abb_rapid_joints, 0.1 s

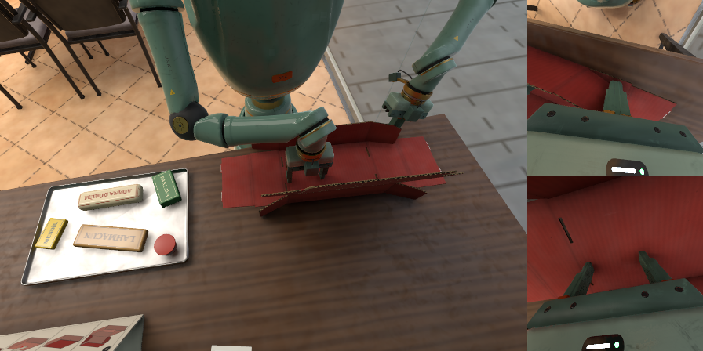R joints 42 10 -63 93 80 -125 120, 394 -19 815, 1 0 -100, 21 98 0, 81. L joints 52 70 -83 121 77 -60 60, 350 260 829, 13 -28 -95, 21 95 -25, 0. Torso joints 357. Base. Camera 729 -217 1482, -49 12 -86, 31 95 -5
T_ROB_R: MoveAbsJ [42.1,9.8,-62.9,92.8,80.3,-125.2,120.3], vmax, fine, tool0;
T_ROB_R: g_MoveTo 80.5;
T_ROB_L: MoveAbsJ [51.6,69.6,-82.9,121.0,77.0,-60.0,59.8], vmax, fine, tool0;
T_ROB_L: g_MoveTo 0.0;
Set_torso [357.2];
Set_base [0.0,0.0,0.0];

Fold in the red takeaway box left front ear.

T_ROB_R: MoveAbsJ [41.3,9.9,-63.0,91.9,78.8,-123.4,118.3], vmax, fine, tool0;
T_ROB_L: MoveAbsJ [54.6,66.4,-83.5,117.7,80.8,-63.1,59.5], vmax, fine, tool0;
